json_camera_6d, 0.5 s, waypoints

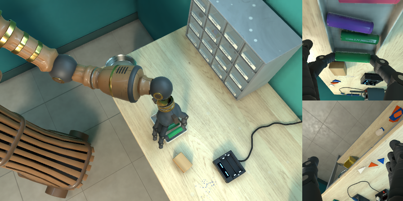R -17 425 594, 3 39 92, 26 -89 37, 126, tips 0 -75 145, 23 74 147, 0 74 147, -23 74 147. L 90 118 925, 25 67 69, 84 -50 18, 59, tips 0 40 145, 23 -78 145, 0 -37 146, -23 -78 145. Camera 1825, -3 -39 -92
{"right": {"position": [-0.017, 0.425, 0.594], "rotation": [-0.965, -0.230, 0.126, 0.261, -0.893, 0.367], "gripper": 0.126, "thumb": [0.000, -0.075, 0.145], "index": [0.023, 0.074, 0.147], "middle": [0.000, 0.074, 0.147], "ring": [-0.023, 0.074, 0.147]}, "left": {"position": [0.090, 0.118, 0.925], "rotation": [-0.472, -0.540, 0.697, 0.845, -0.503, 0.183], "gripper": 0.059, "thumb": [0.000, 0.040, 0.145], "index": [0.023, -0.078, 0.145], "middle": [0.000, -0.037, 0.146], "ring": [-0.023, -0.078, 0.145]}}

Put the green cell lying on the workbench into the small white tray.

{"right": {"position": [-0.017, 0.425, 0.594], "rotation": [-0.965, -0.230, 0.126, 0.261, -0.893, 0.366], "gripper": 0.126, "thumb": [0.000, -0.075, 0.145], "index": [0.023, 0.074, 0.147], "middle": [0.000, 0.074, 0.147], "ring": [-0.023, 0.074, 0.147]}, "left": {"position": [0.091, 0.119, 0.933], "rotation": [-0.471, -0.541, 0.697, 0.845, -0.503, 0.180], "gripper": 0.047, "thumb": [0.000, 0.041, 0.145], "index": [0.023, -0.077, 0.145], "middle": [0.000, -0.037, 0.146], "ring": [-0.023, -0.077, 0.145]}}
